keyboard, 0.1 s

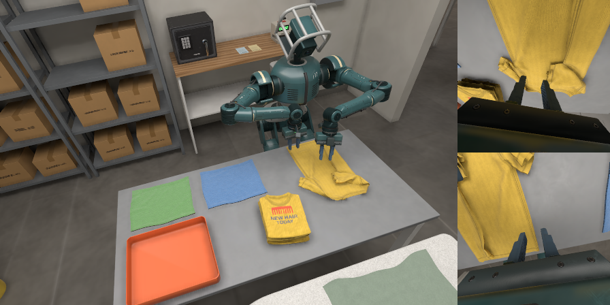R 251 910 1003, 4 100 -5, -97 3 -23, 30. L 383 902 901, -8 94 -33, 99 5 -10, 32. Base. Camera 1818, -6 68 73, 100 9 0

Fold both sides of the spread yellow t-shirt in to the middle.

R> d1 f4 w8 q1 j1 L> a11 f1 s7 k1 e1
